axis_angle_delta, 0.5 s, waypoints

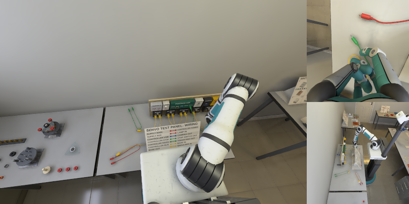R 339 -381 875, -19 -30 -94, 72 60 -34, 26, tips 0 32 85, 19 -6 147, -5 -10 125, -12 16 146, 18 6 102. Base. Camera 15 173 1875, 59 -9 -80, -14 -99 0

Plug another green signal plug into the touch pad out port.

position: -0.6 -0.6 -0.7; rotation: -0.39 -0.02 -0.92 31.3; gripper: 3.0; thumb: 0.0 -0.4 1.5; index: 0.0 0.0 0.0; middle: -0.8 -0.8 -1.5; ring: 0.0 0.0 0.0; little: 0.2 0.1 -1.1
base: 0.0 0.0 0.0
